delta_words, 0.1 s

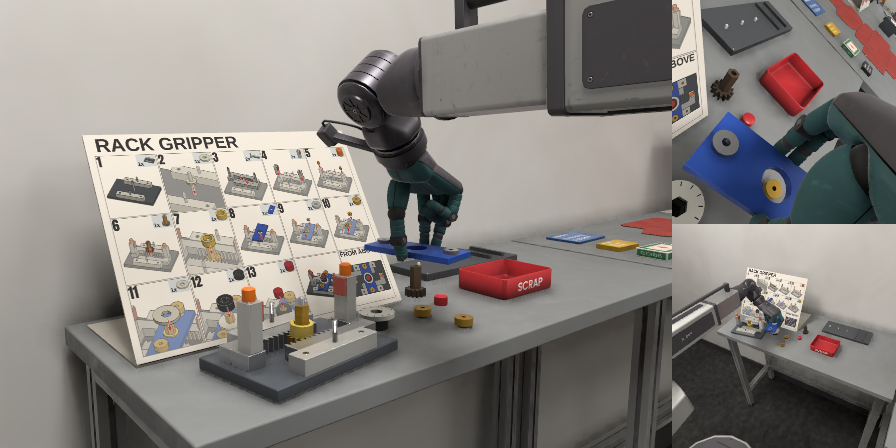R 107 163 815, 0 100 0, 66 0 75, 50, tips 16 14 122, 24 79 123, 7 79 123, -8 29 65, -17 31 56. Camera 280, 0 16 99, 100 1 0

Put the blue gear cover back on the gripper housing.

R left 44 up 15 near 32 tipaway 0 close 14t503532491i498483498m499482495r500500499l500500501
